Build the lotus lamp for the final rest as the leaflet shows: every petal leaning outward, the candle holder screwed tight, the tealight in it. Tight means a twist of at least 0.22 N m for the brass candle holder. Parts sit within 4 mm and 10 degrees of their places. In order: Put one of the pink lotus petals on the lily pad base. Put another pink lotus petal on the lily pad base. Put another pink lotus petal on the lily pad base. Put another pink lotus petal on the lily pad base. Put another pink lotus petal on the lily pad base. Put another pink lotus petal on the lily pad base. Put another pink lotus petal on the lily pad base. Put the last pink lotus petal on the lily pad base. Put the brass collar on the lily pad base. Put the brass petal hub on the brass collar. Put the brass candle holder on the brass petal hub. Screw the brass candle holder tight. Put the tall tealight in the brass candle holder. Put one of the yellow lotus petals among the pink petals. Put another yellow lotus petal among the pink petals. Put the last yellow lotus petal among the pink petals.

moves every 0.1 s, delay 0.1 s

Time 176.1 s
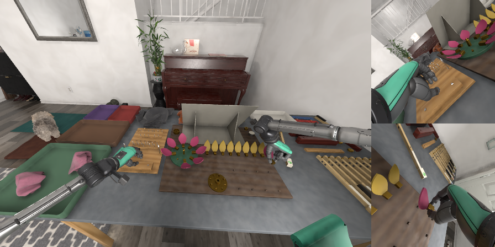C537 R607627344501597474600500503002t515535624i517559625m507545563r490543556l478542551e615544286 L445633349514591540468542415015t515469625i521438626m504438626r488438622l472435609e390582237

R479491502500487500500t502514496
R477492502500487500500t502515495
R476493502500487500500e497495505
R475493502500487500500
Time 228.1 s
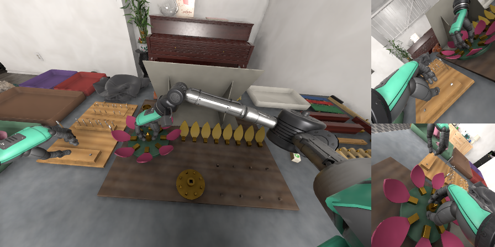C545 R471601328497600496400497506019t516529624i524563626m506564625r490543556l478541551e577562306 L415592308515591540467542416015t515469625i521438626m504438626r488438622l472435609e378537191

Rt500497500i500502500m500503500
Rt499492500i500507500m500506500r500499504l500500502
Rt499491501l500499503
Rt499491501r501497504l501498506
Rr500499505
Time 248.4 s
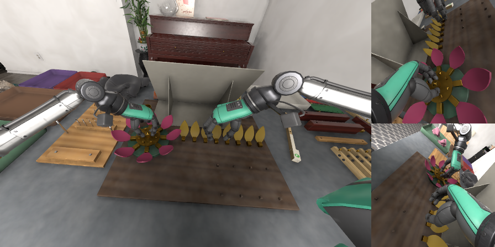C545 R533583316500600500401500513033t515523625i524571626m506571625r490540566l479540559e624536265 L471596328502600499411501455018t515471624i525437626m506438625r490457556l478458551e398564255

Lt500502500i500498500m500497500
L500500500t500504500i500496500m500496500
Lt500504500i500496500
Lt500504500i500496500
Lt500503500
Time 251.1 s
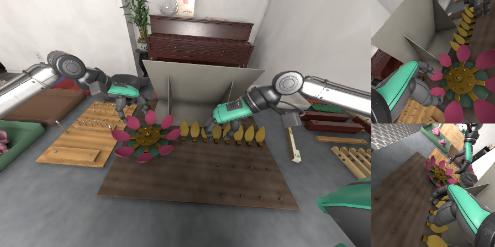C545 R533583316500600500401500513033t515523625i524571626m506571625r490540566l479540559e624536265 L459582339502600499432501427062t515492625i524415626m506415626r490460566l479461559e396556256

L490503533500485501500
L494505539500485501500
L496507543501485501500
L497508543501485501500
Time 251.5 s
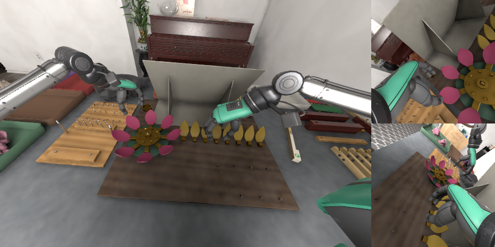C545 R533583316500600500401500513033t515523625i524571626m506571625r490540566l479540559e624536265 L454583353501600499451500413062t515492625i524415626m506415626r490460566l479461559e401555261

L501511540501489501500
L505515536501493501500
L510521531
L513523526
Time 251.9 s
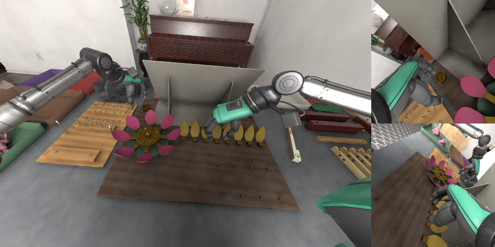C545 R533583316500600500401500513033t515523625i524571626m506571625r490540566l479540559e624536265 L454588371500600499466499406062t515492625i524415626m506415626r490460566l479461559e414553271

L511519517
L507513509
L504506504
hold
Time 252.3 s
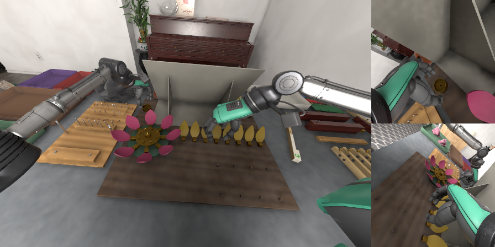C545 R533583316500600500401500513033t515523625i524571626m506571625r490540566l479540559e624536265 L458597379500600500467500406062t515492625i524415626m506415626r490460566l479461559e425554276

L500500500
hold
hold
L499502500
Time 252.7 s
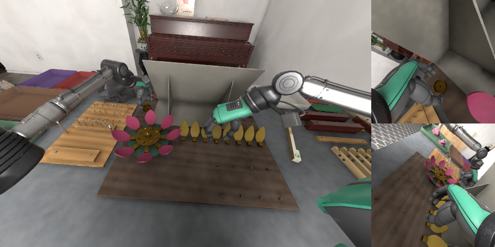C545 R533583316500600500401500513033t515523625i524571626m506571625r490540566l479540559e624536265 L458597379500600500467500406062t515492625i524415626m506415626r490460566l479461559e425554276

L498505500
L498509501
L499511501
L499512501
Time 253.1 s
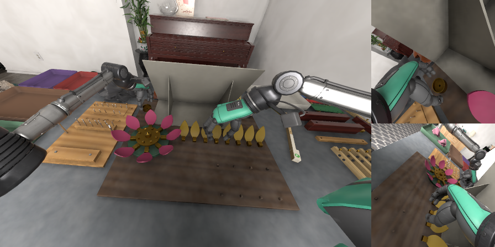C545 R533583316500600500401500513033t515523625i524571626m506571625r490540566l479540559e624536265 L458600379500600500467500406062t515492625i524415626m506415626r490460566l479461559e426555276

L499511501
L500508500
L501504500
L500502500
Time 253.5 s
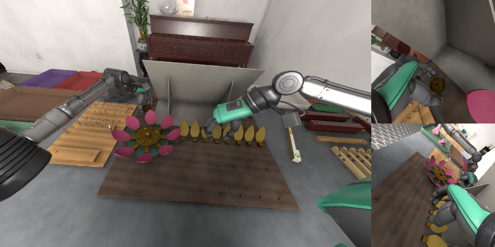C545 R533583316500600500401500513033t515523625i524571626m506571625r490540566l479540559e624536265 L458604380500600500467500406062t515492625i524415626m506415626r490460566l479461559e427557276

hold
hold
hold
L501500499e497497500
L501500498
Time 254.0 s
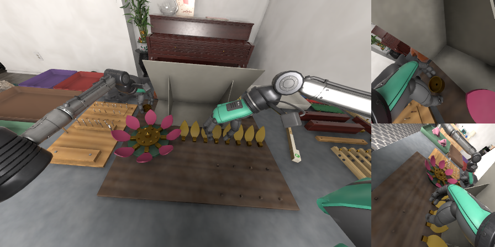C545 R533583316500600500401500513033t515523625i524571626m506571625r490540566l479540559e624536265 L457605380500600500467500406062t515492625i524415626m506415626r490460566l479461559e427557276

hold
L501499499
hold
hold
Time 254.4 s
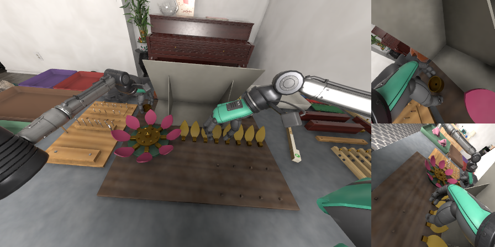C545 R533582316500600500401500513033t515523625i524571626m506571625r490540566l479540559e624536265 L458604379500600500467500406062t515492625i524415626m506415626r490460566l479461559e426556276

L500500500t500497500i500502500m500503500
Lt500492500i500508500m500509500
Lt500488500i500511500m500512500
Lt500489500i500511500m500507500
Lt500497500i500506500m500506500
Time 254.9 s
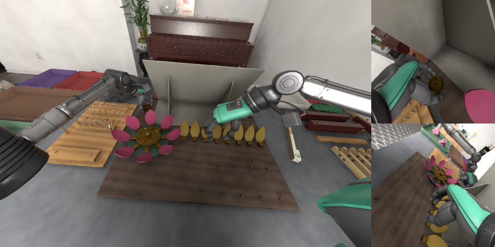C545 R533582316500600500401500513033t515523625i524571626m506571625r490540566l479540559e624536265 L458605379500600500467500406043t515483625i524424626m506424626r490460566l479461559e426556276

Lt500501500i500501500m500502500
Lt501488497i499507498m500507497r500500499l500500499
Lt502473493i499513497m500512496r500500497l500500497
Lt502469490i498515496m500514495l501500497
Lt502472492i498513497m500513496r500500497
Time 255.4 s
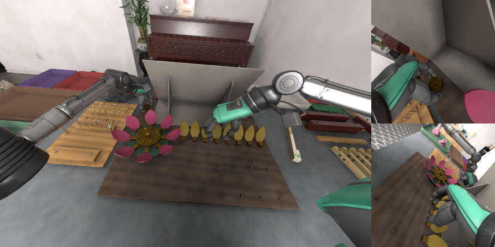C545 R533583316500600500401500513033t515523625i524571626m506571625r490540566l479540559e624536265 L458605379500600500467500406038t516480624i524427625m506427625r490460564l478461557e426556276

Lt502474493i498514497m499514496r500500497l501499498
Lt502476494i499513497m500513496l500500498
Lt501479495i499512498m500511497r500500497l500500498
Lt501484497i499509499m500508498l500500498
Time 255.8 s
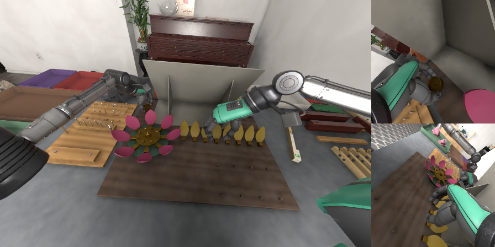C545 R533582316500600500401500513033t515523625i524571626m506571625r490540566l479540559e624536265 L458605379500600500467500406037t515480624i524428625m506427625r490460561l479460555e426556276

Lt500490498i499506499m500506499r500499497l500499498
Lt501491499i499505499m500505499l500499498
L500499499t501492499r500499498l500499498
Li499504499m500504499r499499499
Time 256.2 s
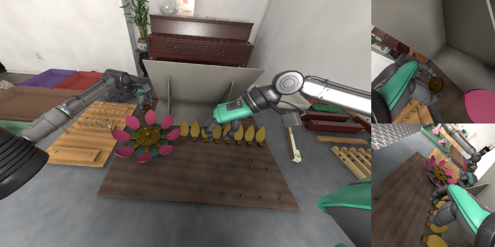C545 R533583316500600500401500513033t515523625i524571626m506571625r490540566l479540559e624536265 L458605379500600500467500406039t515481624i524427626m506427626r490459558l479459553e426556276

Lt501490498r499499499l500499499
Lt501489498i499505499m500505499
Lt501488498r500499499
L499497500t501486498i499507499m500507498
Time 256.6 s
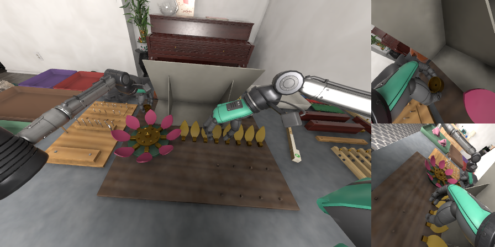C545 R533583316500600500401500513033t515523625i524571626m506571625r490540566l479540559e624536265 L458605379500600500467500406039t516481624i524427625m506427626r490458557l478458551e426556276

L499494500
L499491500
L501490500
L501489499t500488498m500506498
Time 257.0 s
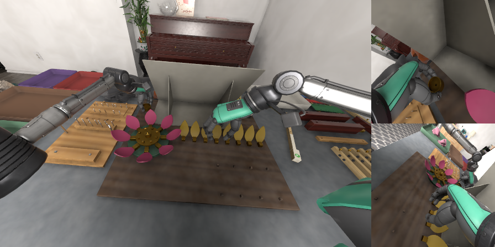C545 R533583316500600500401500513033t515523625i524571626m506571625r490540566l479540559e624536265 L458602379500600500467500406038t516481624i524427626m506427626r490457556l478458551e426555276

L500490499t500487498
L499493499t501486497m500507498
L500496499t501484497i499508499
Lt501485497
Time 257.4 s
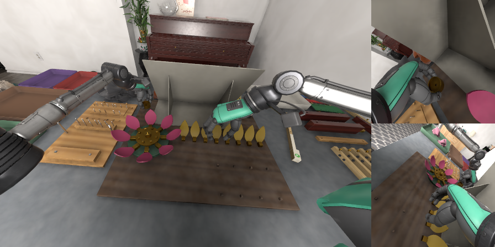C545 R533583316500600500401500513033t515523625i524571626m506571625r490540566l479540559e624536265 L458599379500600500467500406038t515481624i524427626m506427625r490457556l478458551e425554276

L500499500
Lt501486497i499507498
L499497499t501488498m500506498
L497492496i499506499
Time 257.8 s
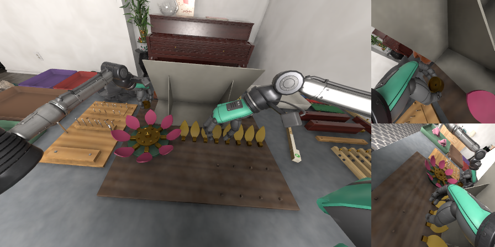C545 R533583316500600500401500513033t515523625i524571626m506571625r490540566l479540559e624536265 L458599379500600500467500406038t515481624i524428626m506427625r490457556l478458551e425554276

L495486494t501486497i499507499m500507498
L494481492t501484497i499508499m500508498
L493479490
L494479488
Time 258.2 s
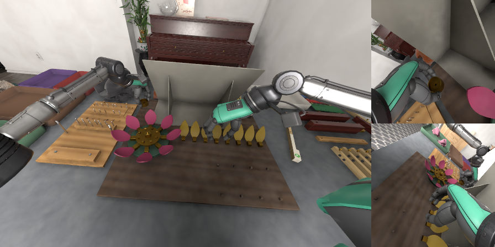C545 R533583316500600500401500513033t515523625i524571626m506571625r490540566l479540559e624536265 L456594377500600501467500406038t515481624i524428626m506427625r490457556l478458551e421553274

L495482485t501485497m500507498
L496484483
L497488482499498500500t501487497i499507498
L499492481500495499500
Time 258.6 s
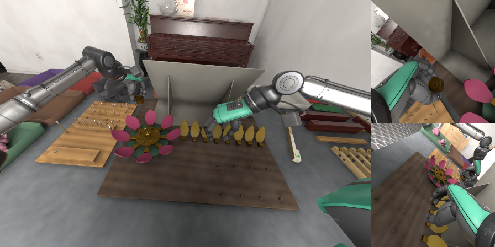C545 R533583316500600500401500513033t515523625i524571626m506571625r490540566l479540559e624536265 L453585370499600501467501406038t515481624i524428626m506427625r490457556l478458551e412552270

L502497481500492499500t501487498
L504499481499490500500t501483497i498508499m500508498e488500491
L504500481499489500500t501480496i498509498m500509497e490498492
L504498482500488500500e491500493
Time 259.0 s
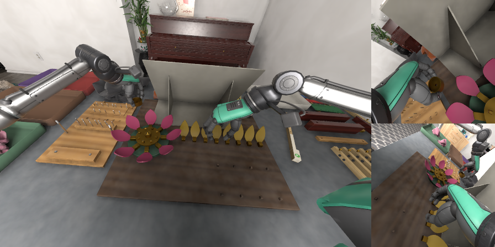C545 R533583316500600500401500513033t515523625i524571626m506571625r490540566l479540559e624536265 L454584362500600501478501403038t515481624i524428625m506428625r490457556l478458551e407553266

L504499481500488500500t501482496e492501494
L504499481499489500500
L506498481499489500500
L506499481499489500500
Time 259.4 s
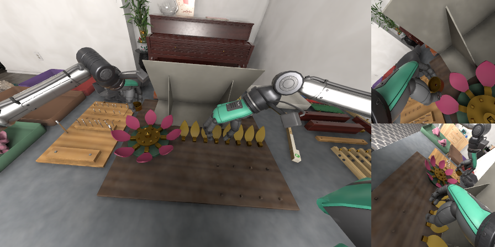C545 R533583316500600500401500513033t515523625i524571626m506571625r490540566l479540559e624536265 L456584354500600501495501400038t515481624i524428625m506428625r490457556l478458551e403553263

L507499484500489500500
L507499488500489501500
L507500490499489501500
L506499491499489500500
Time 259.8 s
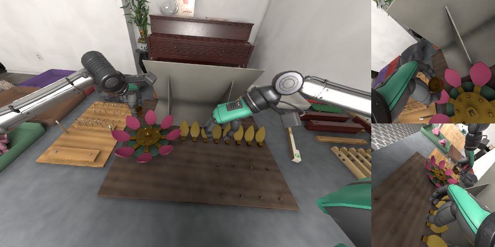C545 R533583316500600500401500513033t515523625i524571626m506571625r490540566l479540559e624536265 L458584348500600501512501401038t515481624i524428625m506428625r490457556l478458551e402554263

L506499491500488500500
L506499491500488500500
L506500491500489500500
L506500491500489500500
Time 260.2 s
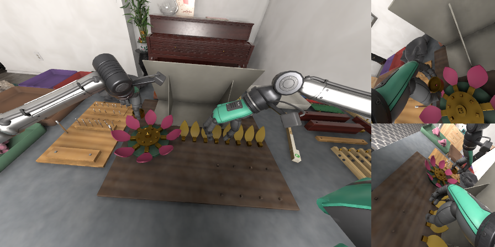C545 R533583316500600500401500513033t515523625i524571626m506571625r490540566l479540559e624536265 L461584343500600501532501405038t515481624i524428625m506428625r490457556l478458551e405555265

L506500491499489500500
L507500491499489500500
L507499490500489501500
L506499489500488501500e507498506
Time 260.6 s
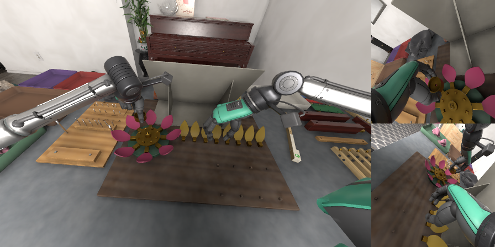C545 R533583316500600500401500513033t515523625i524571626m506571625r490540566l479540559e624536265 L464584339500600500547500412038t515481624i524428625m506428625r490457556l478458551e409556267

L505499489500488500500
L505499491500489500500e507497505
L506499491499489500500e507492506
L506499491499489500500e506488507
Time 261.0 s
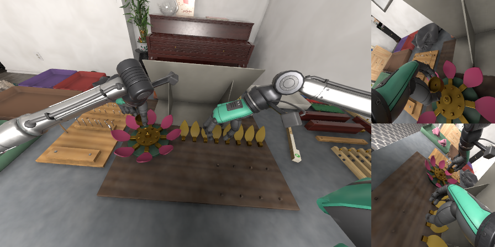C545 R533583316500600500401500513033t515523625i524571626m506571625r490540566l479540559e624536265 L466584335500600501560501420038t515481624i524428625m506428625r490457556l478458551e411555269

L506500492500489500500e506488507
L505500492500488500500e507487506
L505501492500488500500e508487506
L506502492500489500500e509490506
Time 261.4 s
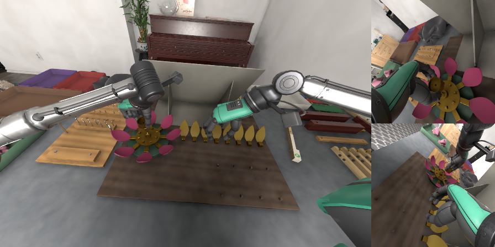C545 R533583316500600500401500513033t515523625i524571626m506571625r490540566l479540559e624536265 L468585332500600500573500432038t515481624i524428625m506428625r490457556l478458551e414550271

L506505493499490500500e508494506
L505507494499491500500e507493505
L503508495500493500500e504492503
L501505498e501492501
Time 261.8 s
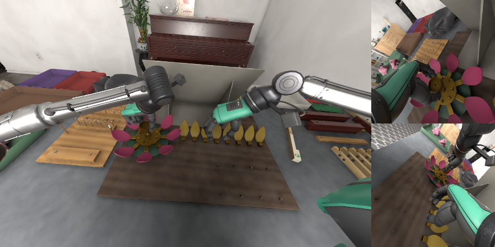C545 R533583316500600500401500513033t515523625i524571626m506571625r490540566l479540559e624536265 L471587329500600500583500444038t515481624i524428625m506428625r490457556l478458551e417546274

L500504499e500496500
hold
hold
hold
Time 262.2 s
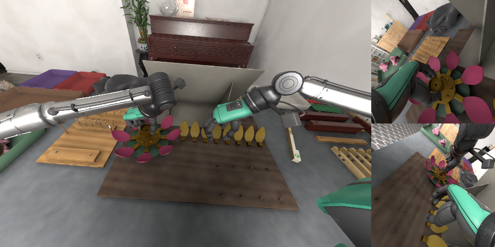C545 R533583316500600500401500513033t515523625i524571626m506571625r490540566l479540559e624536265 L471589328500600500584500446038t515481624i524428625m506428625r490457556l478458551e417544274

L500500499499500500500
L500501499e500494501
L500501499499500500500e500491501
L500501499e500492501
Le500495500
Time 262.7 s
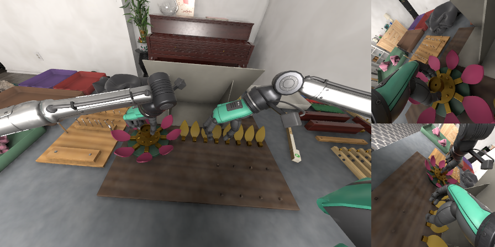C545 R533583316500600500401500513033t515523625i524571626m506571625r490540566l479540559e624536265 L471590328500600499585500447038t515481624i524428625m506428625r490457556l478458551e417542274

hold
hold
hold
L500500500
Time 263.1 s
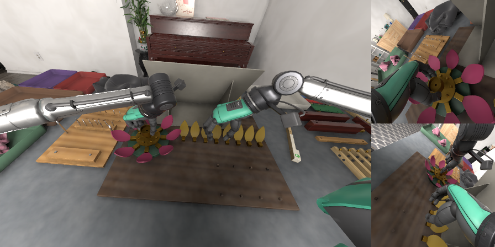C545 R533583316500600500401500513033t515523625i524571626m506571625r490540566l479540559e624536265 L471590328500600499584500446038t515481624i524428625m506428625r490457556l478458551e417541274

L500501500e500494500
L500502499e500491500
L500501499e500492500
L500501500e501493501
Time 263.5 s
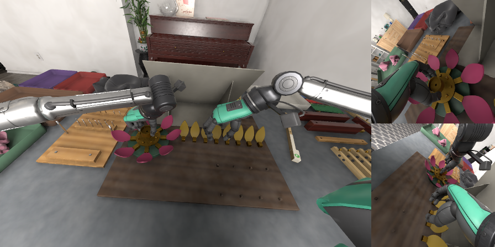C545 R533583316500600500401500513033t515523625i524571626m506571625r490540566l479540559e624536265 L471591328500600499584500447038t516481624i524428625m506428625r490457556l478458551e417539274

Le501492501
L500500500t500480496
L500501500e501493500
hold
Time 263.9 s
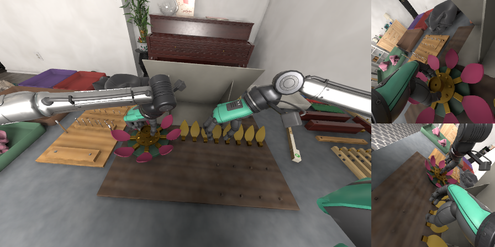C545 R533582316500600500401500513033t515523625i524571626m506571625r490540566l479540559e624536265 L471591328500600499585500447038t515481624i523428625m506428625r490457556l478458551e417536274

hold
Lt500481496
hold
hold
L499501499500503500500
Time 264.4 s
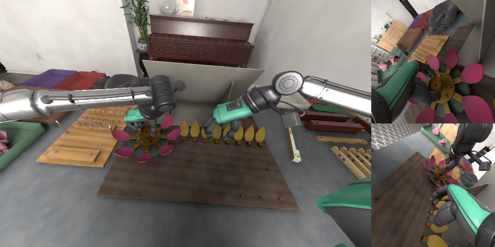C545 R533583316500600500401500513033t515523625i524571626m506571625r490540566l479540559e624536265 L471591328500600499585500447038t515481624i523428625m506428625r490457556l478458551e418535275

L499501500500506500500e497492498
L500501500500510500500e496486497
L500501500500512500500e493489495
L500501499499513500500
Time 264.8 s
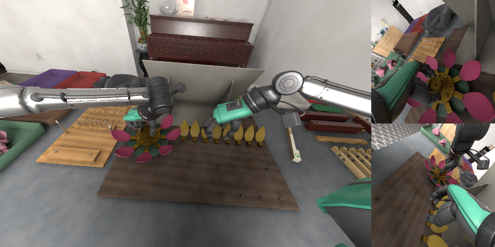C545 R533583316500600500401500513033t515523625i524571626m506571625r490540566l479540559e624536265 L471591328499600499577500436038t515481624i523428625m506428625r490457556l478458551e415531273

L500501499500514500500
L500501499500514500500
L500501499500514500500
L500501499500514500500
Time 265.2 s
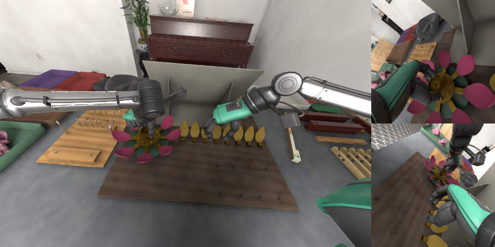C545 R533583316500600500401500513033t515523625i524571626m506571625r490540566l479540559e624536265 L471592328499600499564500423038t515481624i523428625m506428625r490457556l478458551e412531271

L500501499500514500500
L500501499500513500500t501480496m500509498
L500501499500513500500
L500501499500514500500
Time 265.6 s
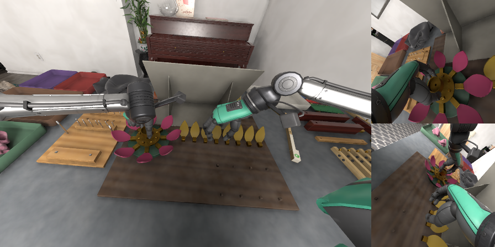C545 R533583316500600500401500513033t515523625i524571626m506571625r490540566l479540559e624536265 L471592328498600500545500411038t515480624i523428625m506427625r490457556l478458551e407531268

L500501499500514500500
L500501499499514500500
L499501500499514500500t500482496i499510498
L500501499500514500500
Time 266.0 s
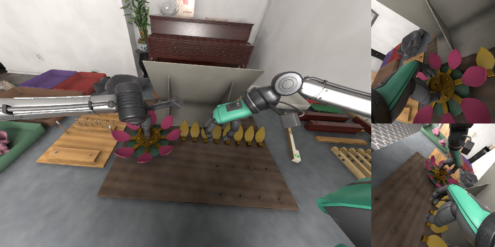C545 R533583316500600500401500513033t515523625i524571626m506571625r490540566l479540559e624536265 L471592328498600499528500404038t515480624i523427625m506427625r490457556l478458551e403531265

L500502499500513499500
L500502499500513499500
L500501499500514500500
L500502499500514500500
